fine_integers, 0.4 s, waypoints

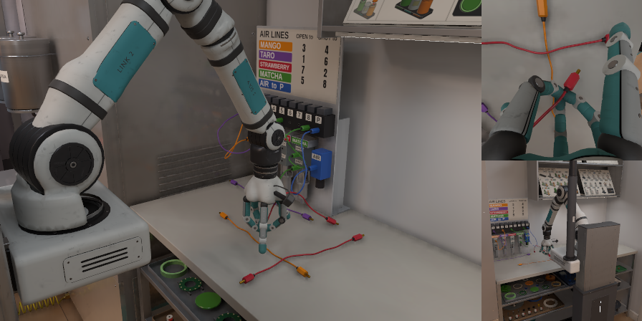R 540 61 74, -1 0 -100, -52 85 1, 0, tips 0 -5 135, 100 -32 140, 5 4 137, -6 3 136, -98 -32 141. Base. Camera -85 -710 594, 55 77 -32, 81 -58 0
54050,6063,7412,8537,-30164,-93,0,0,-501,13491,9984,-3243,14004,513,379,13654,-576,305,13599,-9784,-3169,14145,0,0,0

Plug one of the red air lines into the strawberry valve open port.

54067,6012,7046,11043,-29376,-154,1713,0,-2028,13165,10883,-3543,13305,1118,1570,13222,-1283,1702,13466,-11101,-3574,13032,-13,0,1
